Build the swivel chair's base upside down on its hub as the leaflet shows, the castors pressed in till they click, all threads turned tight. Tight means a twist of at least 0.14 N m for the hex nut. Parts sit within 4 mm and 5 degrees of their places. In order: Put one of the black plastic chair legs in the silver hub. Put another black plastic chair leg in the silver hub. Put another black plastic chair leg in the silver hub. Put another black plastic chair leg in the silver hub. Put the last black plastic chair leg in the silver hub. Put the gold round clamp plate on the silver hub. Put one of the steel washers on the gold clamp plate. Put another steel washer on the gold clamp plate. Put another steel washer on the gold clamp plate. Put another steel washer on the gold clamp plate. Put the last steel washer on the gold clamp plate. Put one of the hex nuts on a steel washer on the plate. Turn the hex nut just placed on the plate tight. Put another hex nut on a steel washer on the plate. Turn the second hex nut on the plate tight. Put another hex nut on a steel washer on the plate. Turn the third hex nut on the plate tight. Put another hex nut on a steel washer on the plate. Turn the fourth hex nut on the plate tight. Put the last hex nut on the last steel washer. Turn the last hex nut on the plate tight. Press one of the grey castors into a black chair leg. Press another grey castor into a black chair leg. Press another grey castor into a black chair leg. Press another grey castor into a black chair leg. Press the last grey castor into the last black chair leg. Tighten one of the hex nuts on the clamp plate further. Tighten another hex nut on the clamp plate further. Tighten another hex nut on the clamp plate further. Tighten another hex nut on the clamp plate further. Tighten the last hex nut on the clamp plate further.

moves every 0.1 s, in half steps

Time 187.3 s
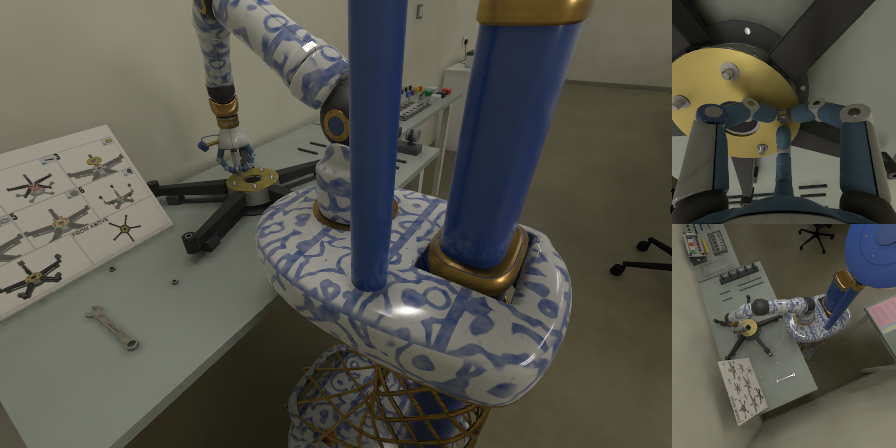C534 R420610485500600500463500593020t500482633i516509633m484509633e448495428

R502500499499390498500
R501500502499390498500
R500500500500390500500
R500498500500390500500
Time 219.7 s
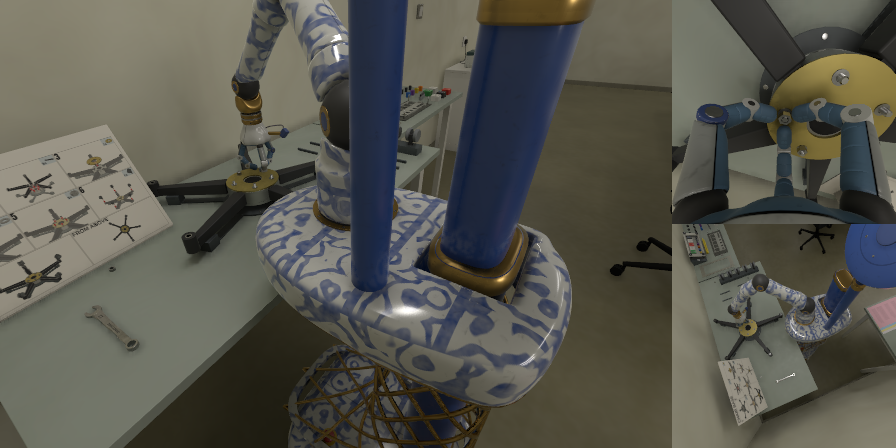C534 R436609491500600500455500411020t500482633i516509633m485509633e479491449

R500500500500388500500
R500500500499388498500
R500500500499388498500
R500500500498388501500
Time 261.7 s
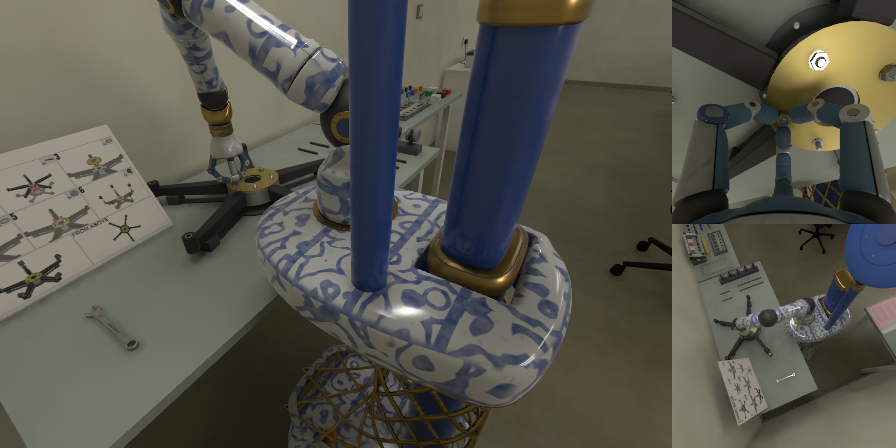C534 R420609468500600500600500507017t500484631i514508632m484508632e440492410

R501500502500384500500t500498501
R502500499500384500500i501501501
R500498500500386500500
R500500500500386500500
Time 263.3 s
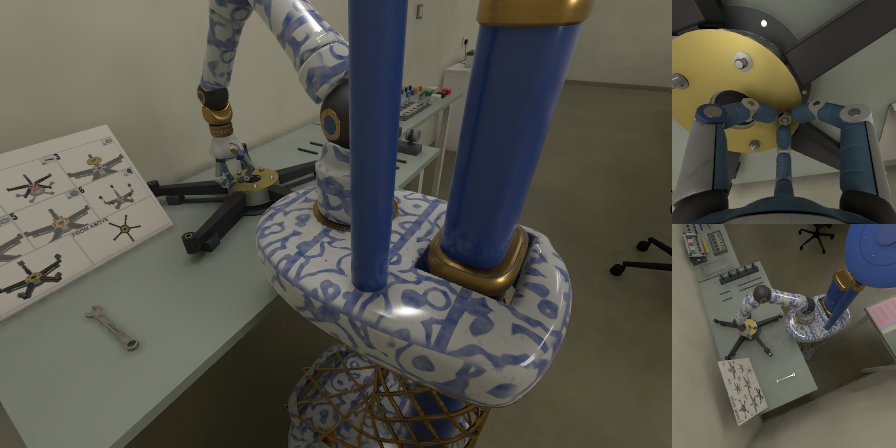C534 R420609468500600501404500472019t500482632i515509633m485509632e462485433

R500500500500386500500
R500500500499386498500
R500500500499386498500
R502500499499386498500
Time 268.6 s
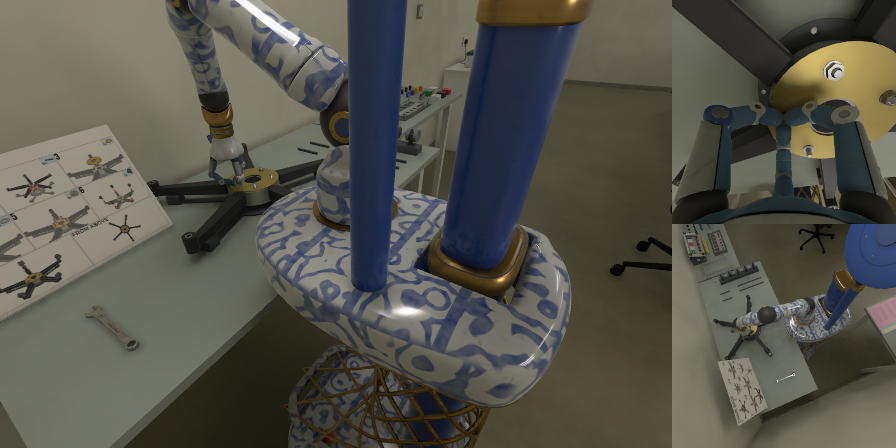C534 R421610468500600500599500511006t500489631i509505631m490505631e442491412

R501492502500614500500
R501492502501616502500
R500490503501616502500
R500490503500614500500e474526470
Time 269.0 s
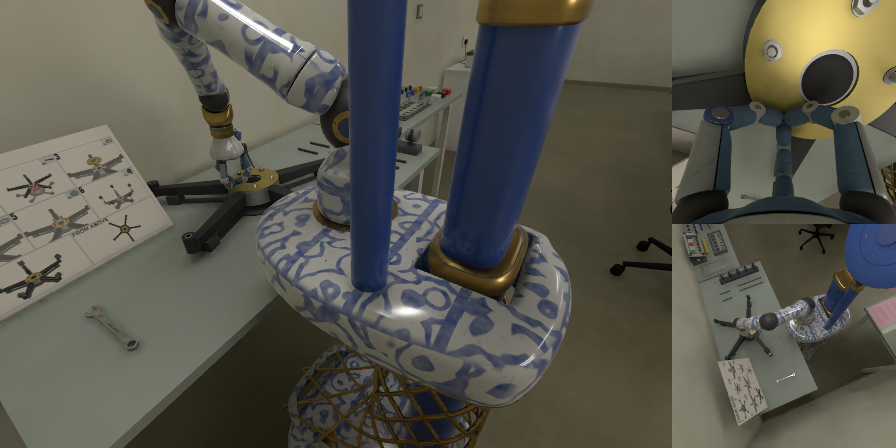C534 R421611468500600500575501433006t500489631i509505631m490505631e437495406

R500490503500602500500t500514489i481488482m519489482
R500490503500564500500t500503498i495496497m506496497
R500490503500514500500t500499500i499500500m500499500
R500492503500450500500t500499499i500500499m499500499
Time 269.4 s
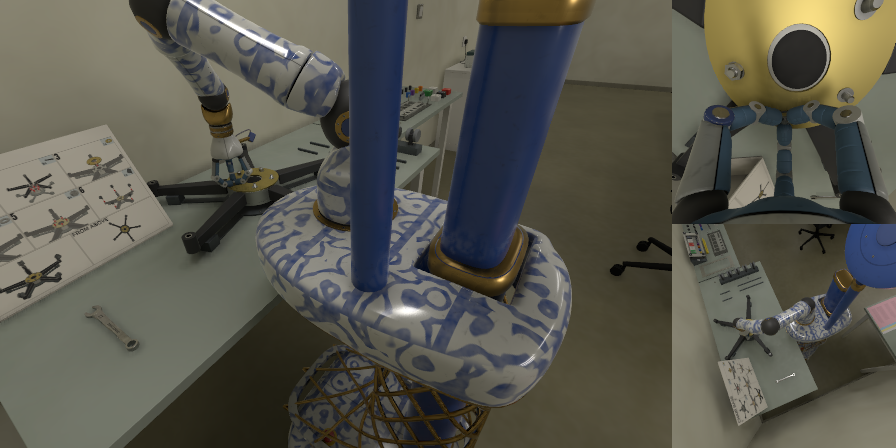C534 R420610468500600501536501407008t500489631i511507633m489507633e434498403

R501498502499404498500t500497500i500500498m499500498
R503504500500386497500t500496500i501500498m498501499
R503502500500384497500t500495500i504502499m497502499
R503502498499384498500t500496501i505502500m497503500
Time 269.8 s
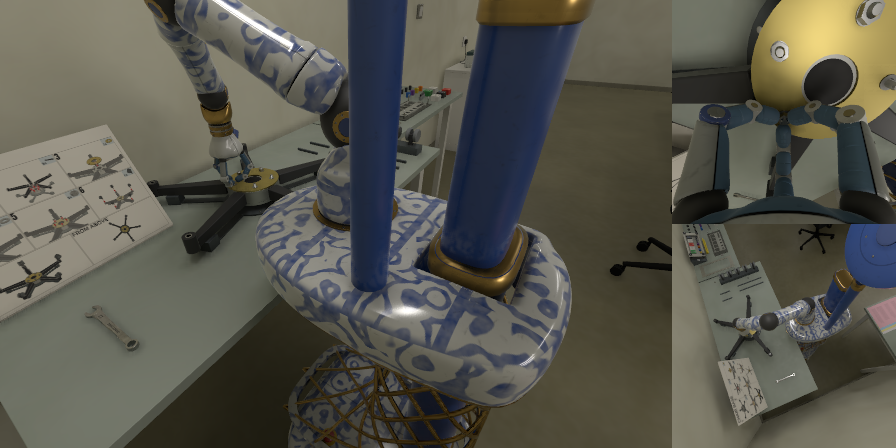C534 R420609468500600501590500456013t500485631i512507631m487507632e438494408

R502500499499384498500i504502501m497503501
R500500500500384500500m498501501
R500500500500384500500m500500501
R502500499500386500500
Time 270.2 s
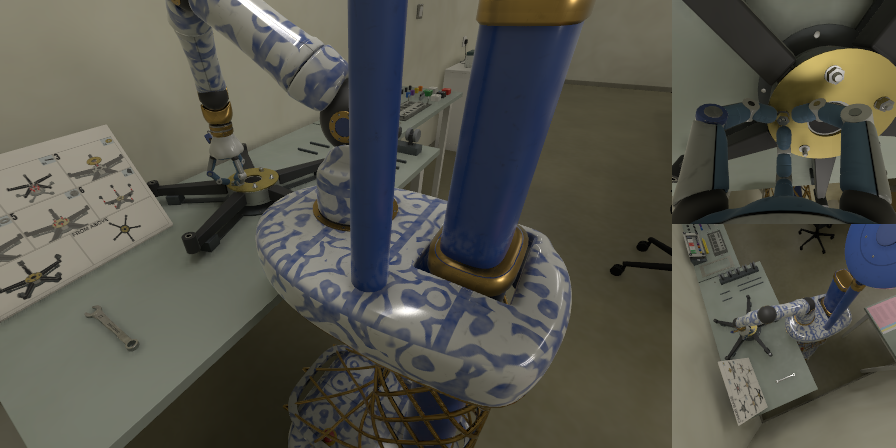C534 R421610468500600501593500538020t500482632i516509632m484509632e444490414

R502500499499386498500
R500498500499386498500
R500500500500384500500
R500500500500384500500
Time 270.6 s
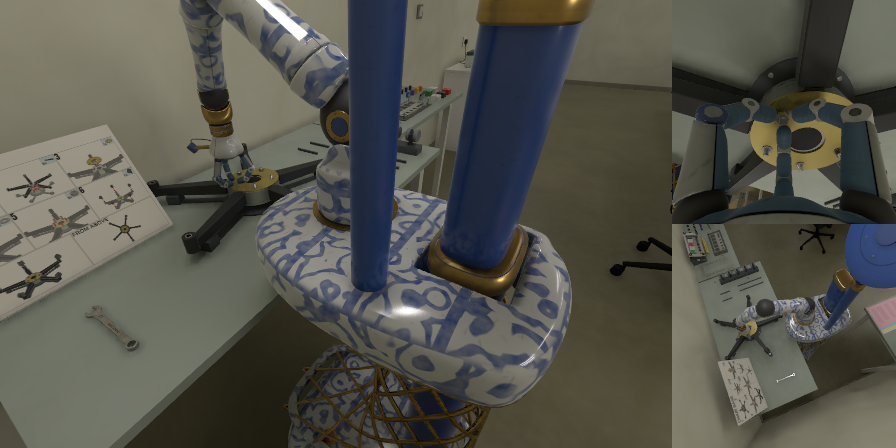C534 R421610468500600500534500594020t500482632i516509632m485509633e449487420

R500498500500386500500
R500498500499386498500
R502500499500386497500
R500500500500386500500
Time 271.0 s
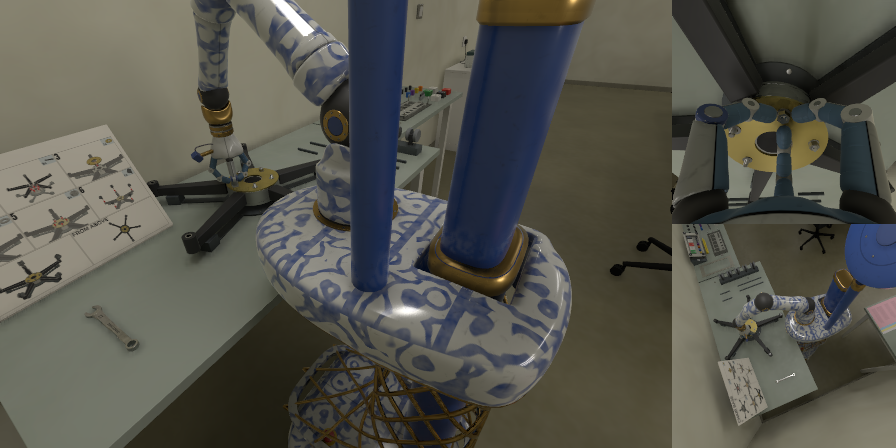C534 R421609468500600500462500592020t500482632i516509632m485509633e455485425

R500500500500386500500
R500500500499386498500
R500500500499386498500
R500500500500384500500e523502523
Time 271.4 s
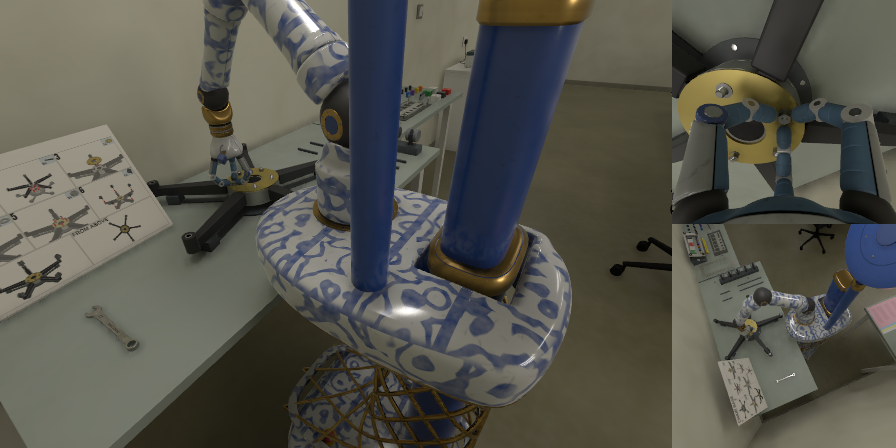C534 R421610468500600500403500524020t500482632i516509632m485509633e460485431

R500500500500384500500
R500500497499386498500
R500500500499386498500
R500500500500386500500
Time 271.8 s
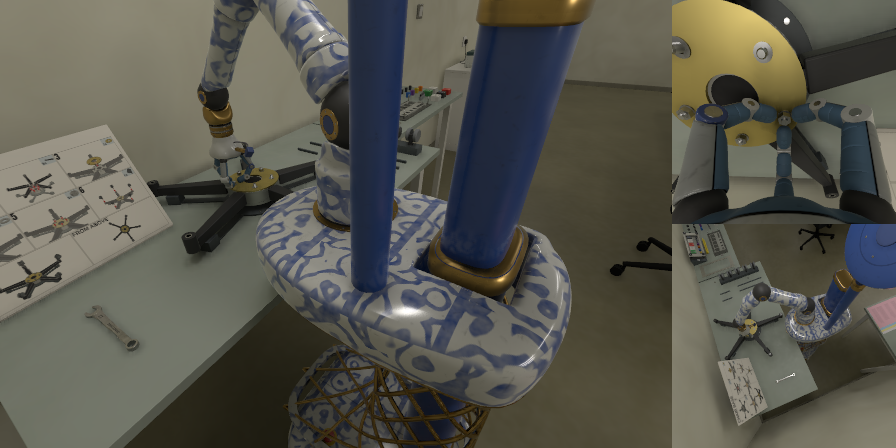C534 R421610468500600500417500444020t500482632i516509632m485509633e466486437

R500500500500384500500
R502500499500386500500
R500500500500386500500
R500500500500386500500
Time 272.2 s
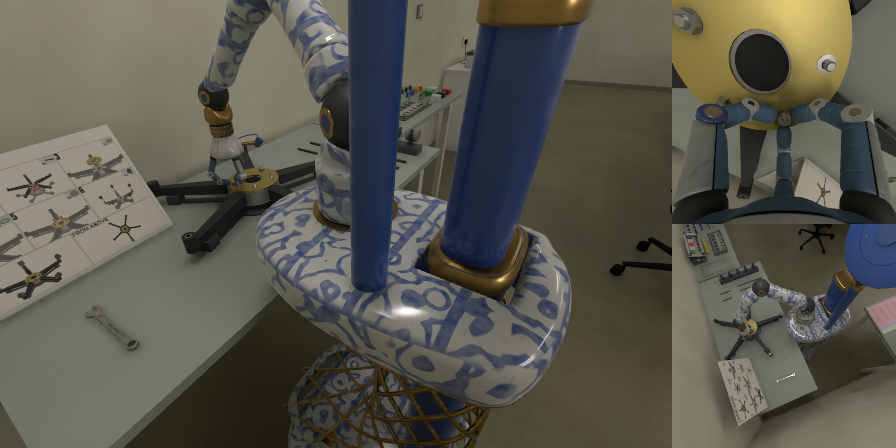C534 R421609468500600500487500401020t500482632i516509632m485509633e472488442

R500500500500386500500
R502500499502384499500
R500500497502384499500
R499500498499386498500
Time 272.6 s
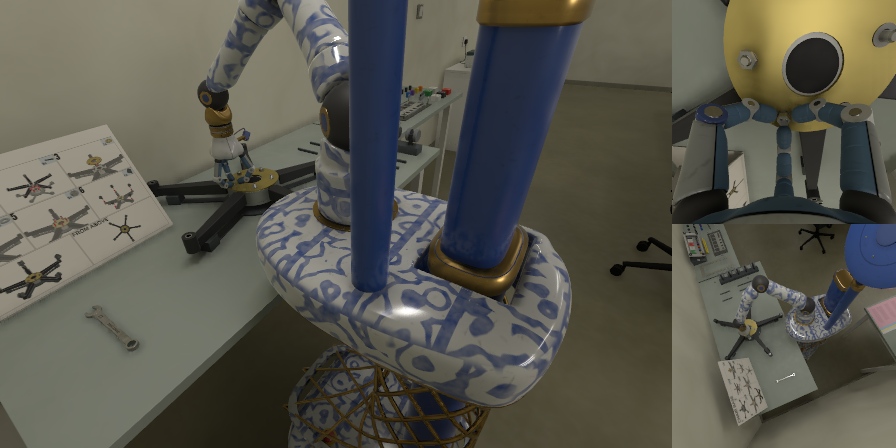C534 R421609468500600501565501424020t500482632i516509632m485509633e477491448

R500500500499400498500
R500500500500440500500
hold
hold
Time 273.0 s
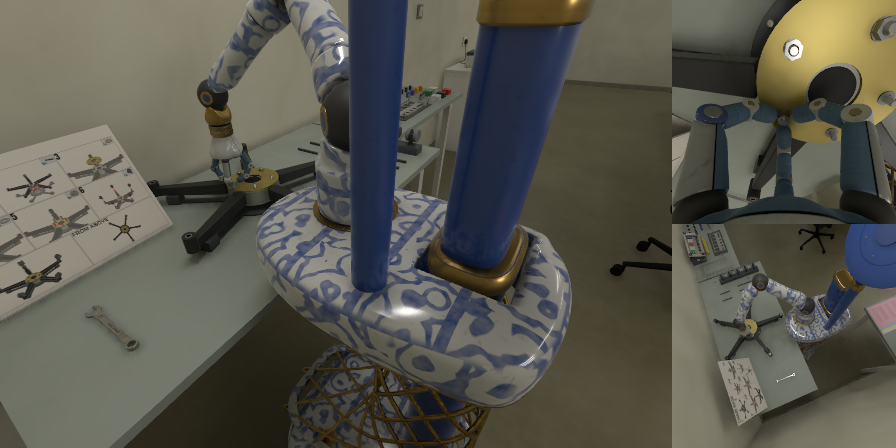C534 R421609468500600501592500462020t500482632i516509632m485509633e480494451

hold
Rt500504501i497498501m504498500
R500500500i496498501m505497500
Rt500505500i496497500
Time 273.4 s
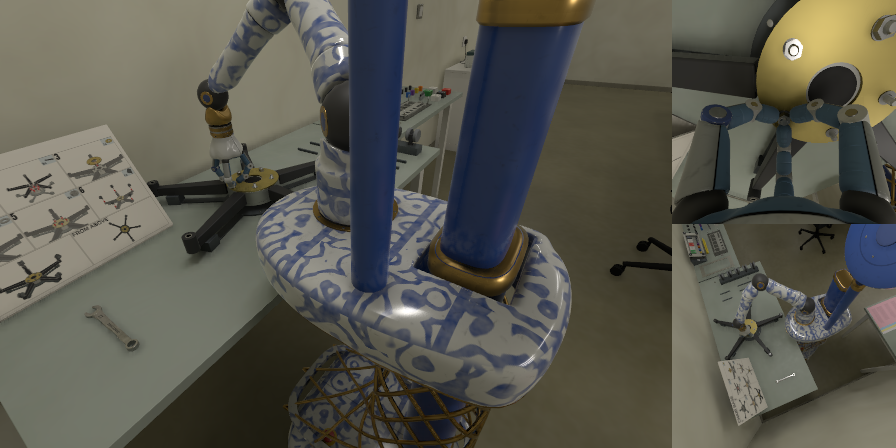C534 R421609468500600501592500461013t500486633i513508633m488507633e480494451

Rt500505500i495497500m505497500
Rt500501499i498498498m503498498
Rt500510492i485491488m515491487
Rt500519483i475486474m525486473
Rt500522480i472484468m528484467
R500500500500512500500t500519484i475486474m525486473
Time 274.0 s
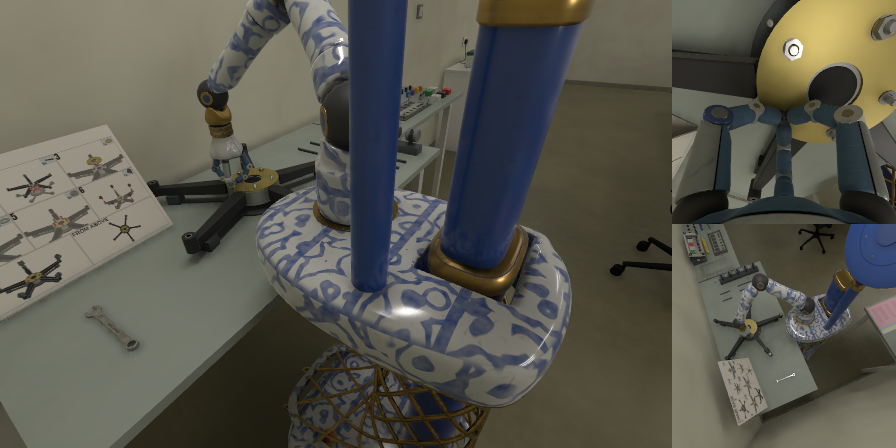C534 R420610468500600501592500461009t500488632i511507632m490506632e480494451

R501500502500554500500t500516488i478487480m522488479
R503500500498594501500
R503500500498612501500t500517486i476486477m523487476
R500500500500616500500t500519484i474485473m526486472
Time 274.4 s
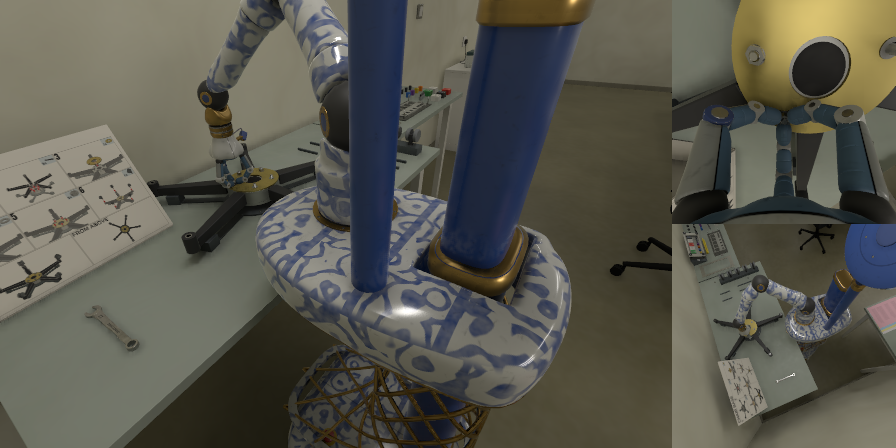C534 R420610468500600500557500418009t500488632i511507632m490506632e477491447

R500500500500616500500t500521481i472484469m528485468
R500498500501614502500t500522481i472484468m528484467
R503498500500614503500
R503498500500614503500
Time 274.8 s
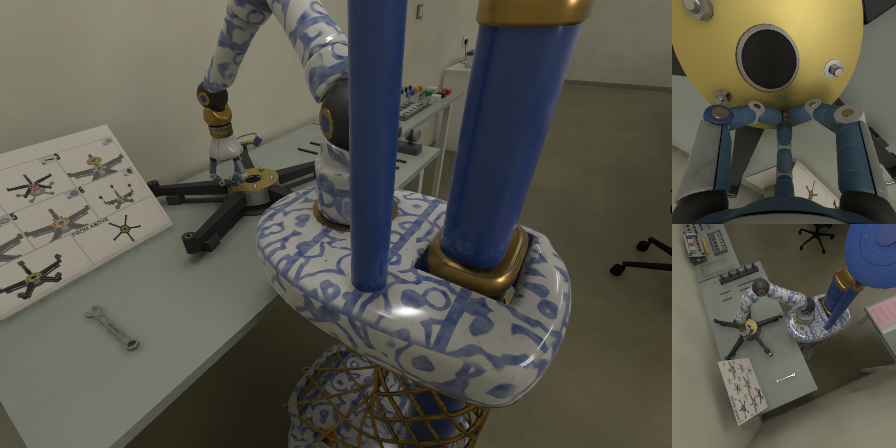C534 R420610468500600501488501401008t500488632i512506632m490506632e471488442

R501498502501614502500
R501496502500616500500
R501496502501616502500i470488470
R501496502501614502500
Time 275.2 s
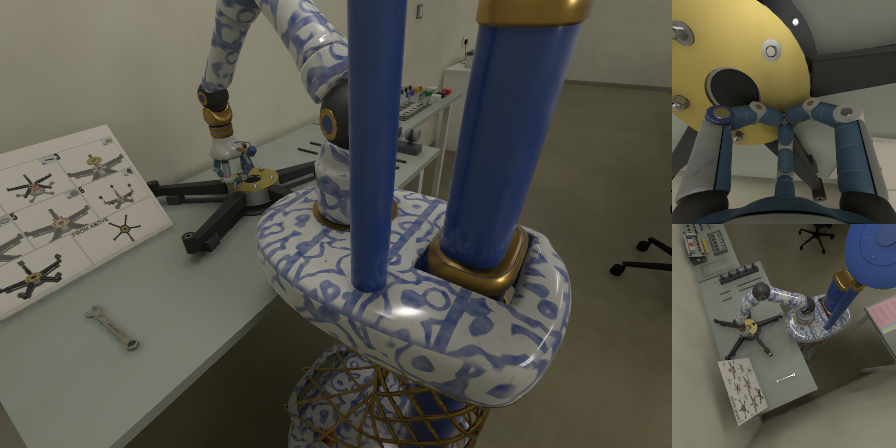C534 R421610468500600500412500452007t500489632i512504631m492507632e465486436

R501496502501614502500
R501496502501614502500
R501496502501614502500
R500494503501614502500
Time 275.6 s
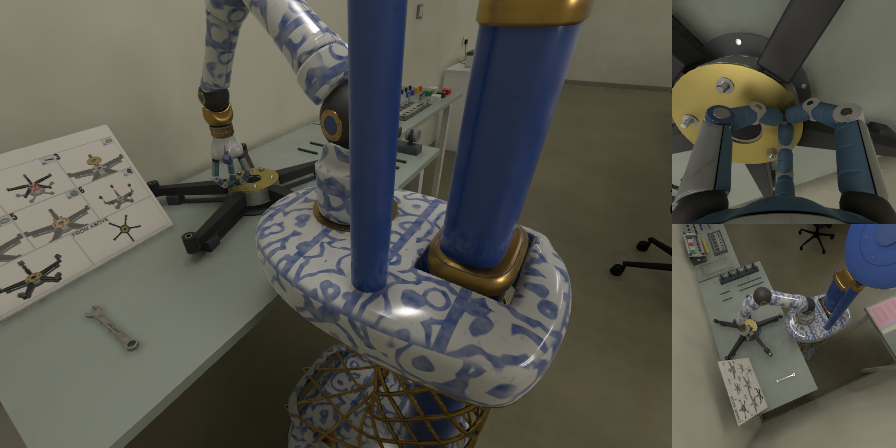C534 R421610468500600500405500532007t500490632i512504631m492507632e460486431

R500494503503614500500t500520481i470489469m525482467
R500494503502614499500
R500494503500614500500
R500494503501614502500
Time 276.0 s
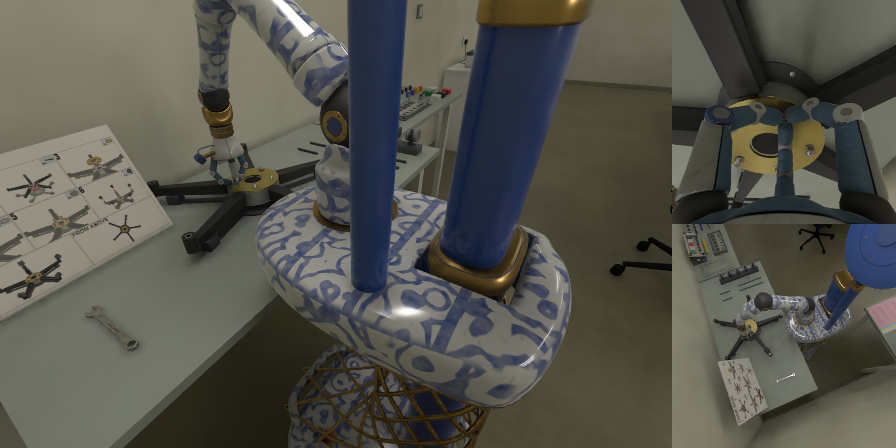C534 R421610468500600499460500592007t500489632i512503631m492507632e454486425

R500494503503614500500
R500494503502614499500i469490469m525481467
R500494503500614500500
R501494504500614500500
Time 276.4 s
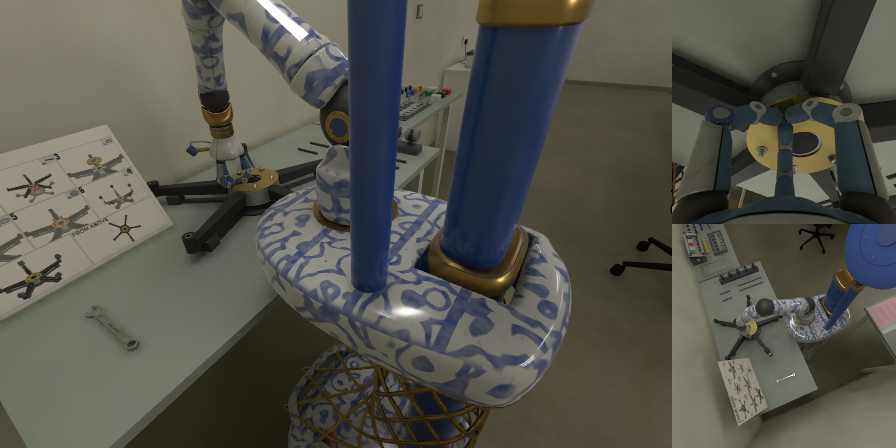C534 R421610468500600500541500591006t500489632i512503632m491507632e448488419

R501494504500614500500
R501492504500614500500
R500492503500614500500i469491469
R500492503500614500500
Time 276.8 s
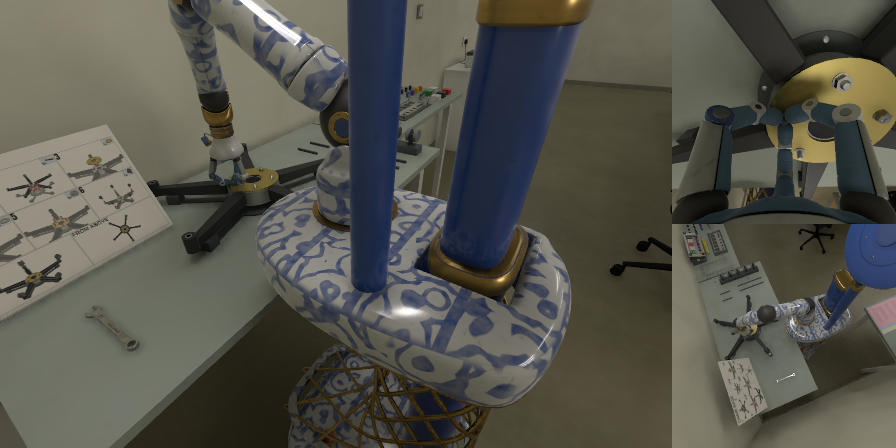C534 R421610468500600500591500541006t500489632i511503632m491507632e443490413

R500492503500614500500
R501492504500614500500
R501492504501616502500
R500492503500616503500
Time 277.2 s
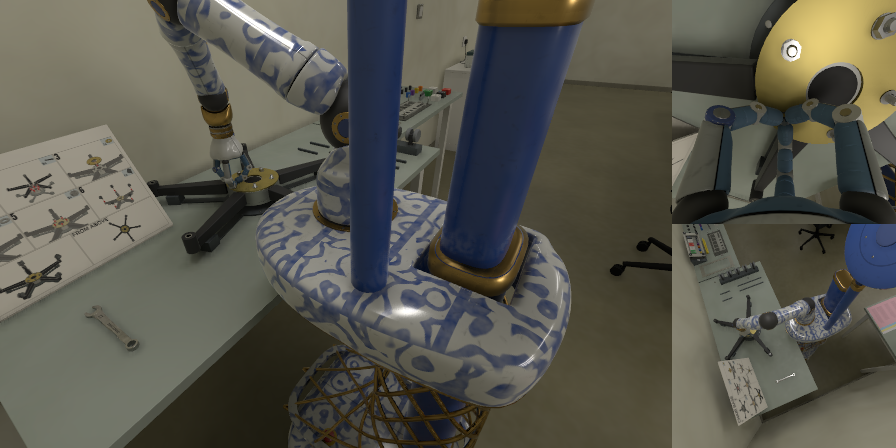C534 R421611468500600501587500451006t500490632i511504632m491507632e438495407

R500492503498614501500i469492469m525480467
R500492503498602501500t500514488i477492480m519486480
R500492503500564500500t500503497i493498496m506495496
R500492503500514500500t500499500i500499500m500499500
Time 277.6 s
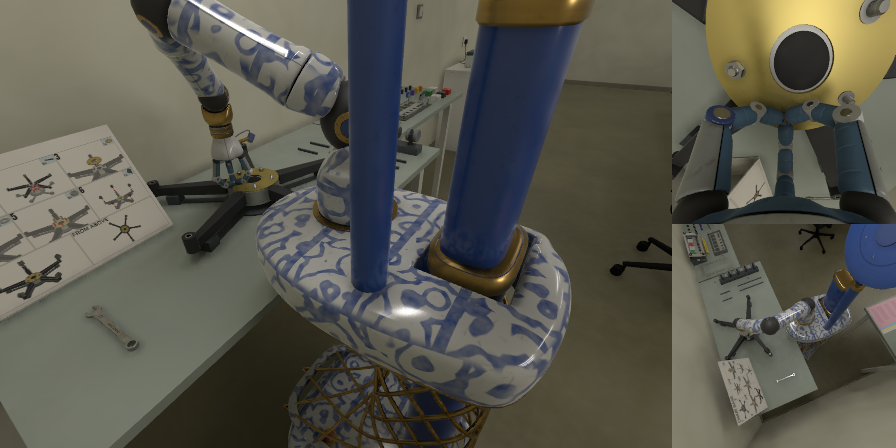C534 R421611468500600500539500408007t500490632i511504632m491507632e434499403

R501492502500450500500t500498500i501500500m499500500e507490507
R501498502500404500500t500497500i502500499m499500499
R503502500499386498500t500497500i502501499m499501499
R503502500499384498500t500495500i504503500m496503499
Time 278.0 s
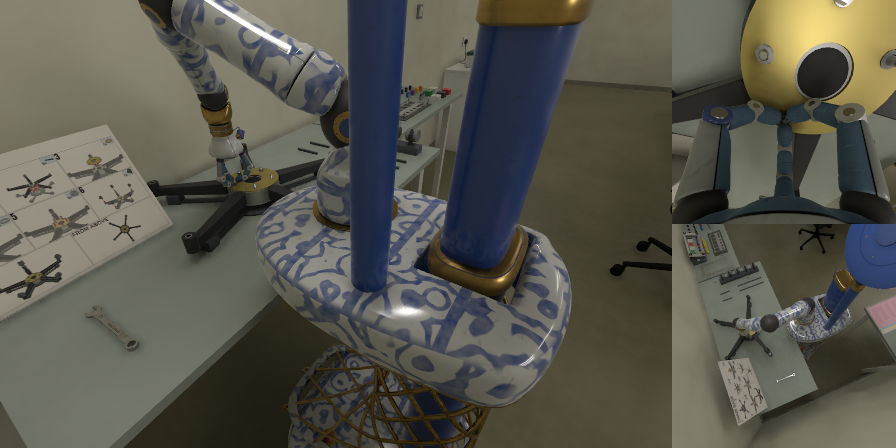C534 R420609468500600500579500438012t500487632i513505632m488508633e437495406

R503502500499384498500i503503500m496502499
R500500500500384500500t500496501i501503501
R502500499500384500500m498500500
R502500499500384500500
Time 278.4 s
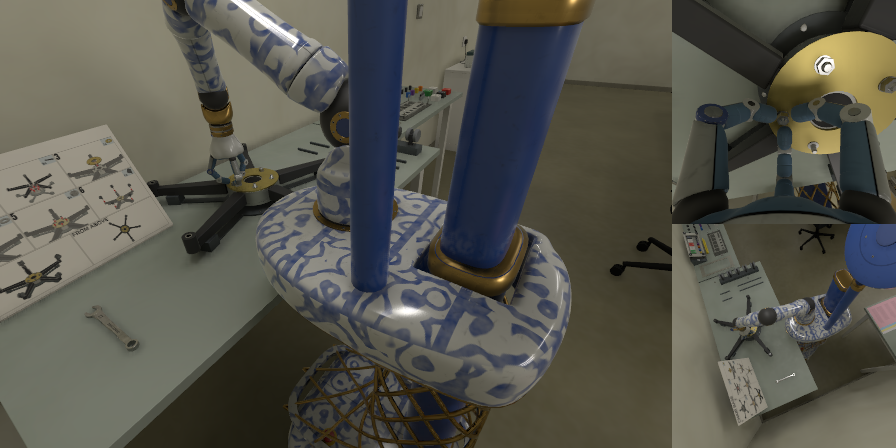C534 R420610468500600500600500507020t500482632i516508632m485510632e442491412

R500500500502386499500
R500500500502386499500
R499498498499386498500
R500498500499384498500
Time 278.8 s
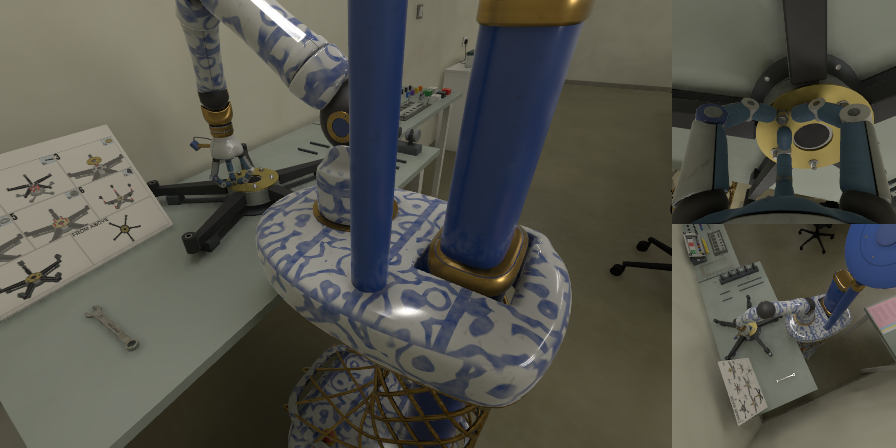C534 R421610468500600501553500585020t500482633i515509633m484510632e447488418

R500500500499384498500
R500500500500386500500
R500500500500386500500
R502500499499386498500
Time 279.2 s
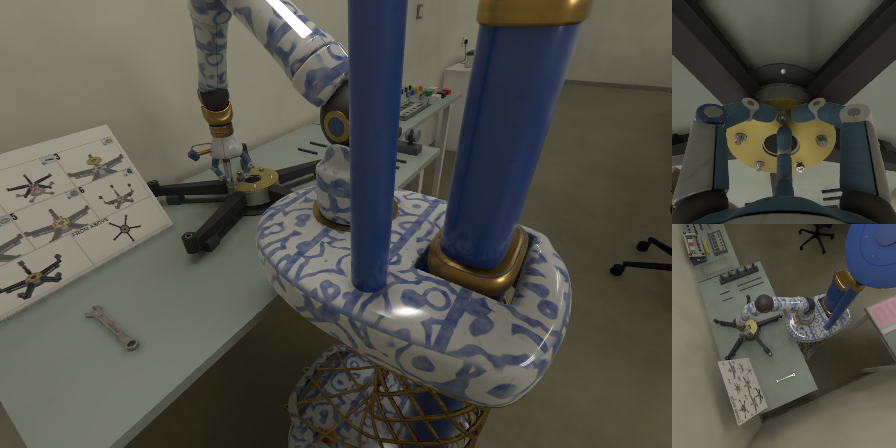C534 R420610468500600501482499598020t500482633i515509633m484510632e453486424

R502500499499386498500
R500498500500386500500
R500498500500384500500
R500500500499384498500
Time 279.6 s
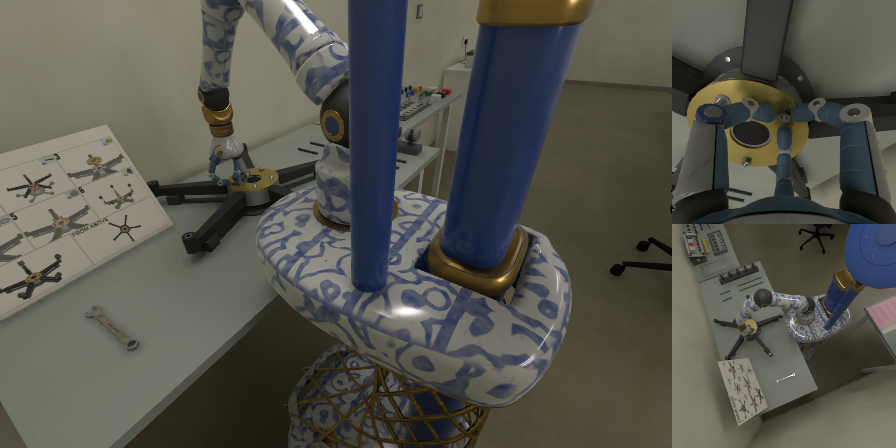C534 R421610468499600500415499553020t500482633i515509633m484510632e459485430

R500502500500386497500
R500500500500386500500
R500500500500386500500
R500500500500386500500
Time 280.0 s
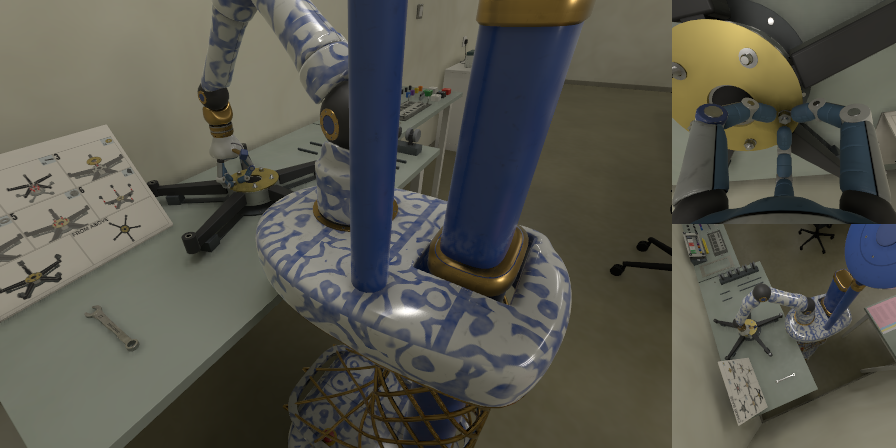C534 R421610468500600500407500462020t500482633i515509633m484510632e465486436

R500500500499384498500
R502500499499384498500e521506522
R502500499500386500500
R499500498500386500500
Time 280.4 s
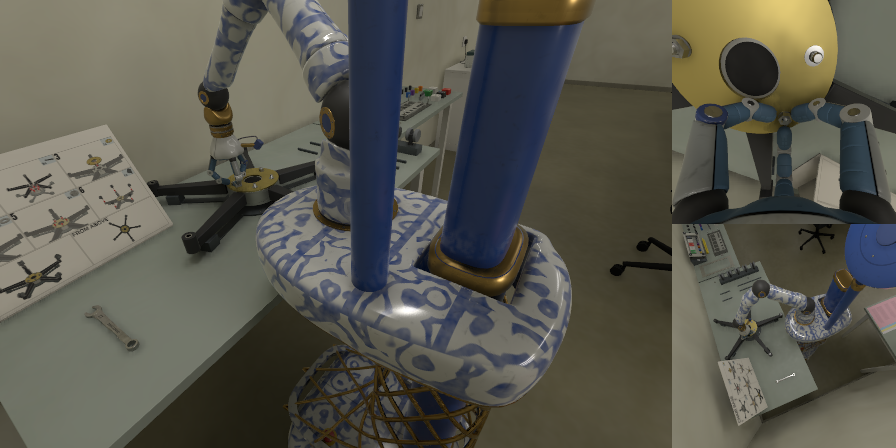C534 R421610468500600500457500410020t500482633i515509633m484510632e470487441

R500500500500386500500
R500500500500386500500
R502500499500386500500
R502500499502384499500
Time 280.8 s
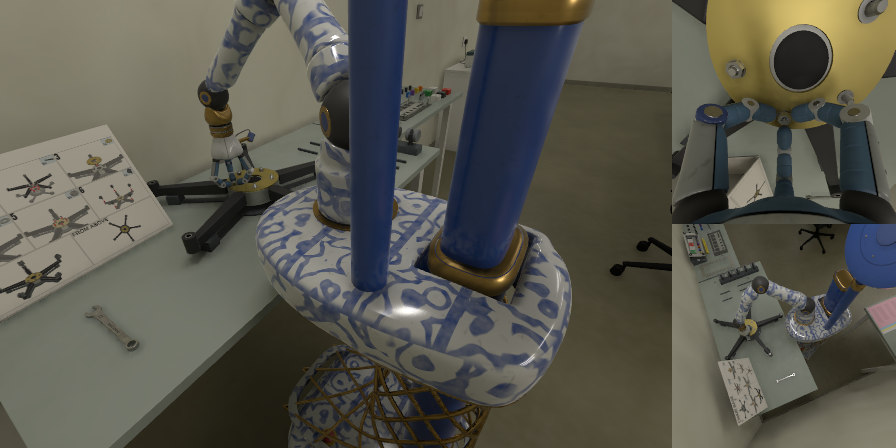C534 R421610468500600500547500412020t500482633i515509633m484510632e476490446

R500500500500384500500
R500500500499400498500
R500500500500442500500
R500500500500480500500
